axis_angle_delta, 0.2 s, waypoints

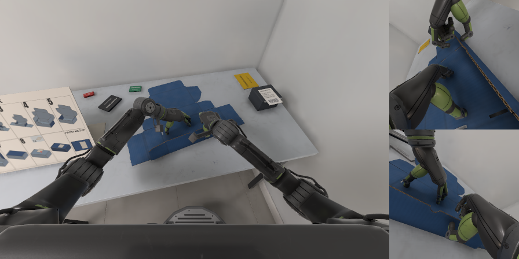R 492 -42 859, 22 7 -97, 93 28 23, 18, tips 18 25 106, 17 72 107, 6 44 75, -9 40 66, -21 39 59. L 518 80 815, 2 -2 -100, -42 91 -2, 96, tips 15 9 122, 21 -106 124, 4 -106 125, -13 -107 122, -28 -105 102. Base. Head 0 55. Camera 94 0 1417, 57 0 -82, 0 -100 0

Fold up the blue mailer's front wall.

right position: -1.9 -0.8 -0.1; rotation: 0.25 -0.97 0.00 4.1; gripper: 2.0; thumb: -0.1 -0.2 0.0; index: 0.0 0.0 0.0; middle: 0.0 0.0 0.0; little: 0.0 0.0 0.0
left position: -0.3 0.3 -0.8; rotation: 0.72 0.70 -0.01 1.3; gripper: 8.5; thumb: 0.0 -0.1 0.1; index: 0.0 0.0 0.0; middle: 0.1 0.8 0.2; ring: 0.0 0.0 0.0; little: 0.0 0.0 0.0
base: 0.0 0.0 0.0
